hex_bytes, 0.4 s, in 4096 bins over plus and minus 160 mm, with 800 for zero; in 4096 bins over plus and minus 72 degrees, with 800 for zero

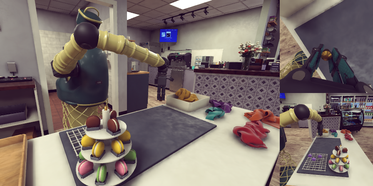R 154 253 911, 1 100 1, -9 1 -100, 27. Camera 1180, 1 24 97, 100 -2 0

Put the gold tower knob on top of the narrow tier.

6CBB1870A7FE7FC62BFF8
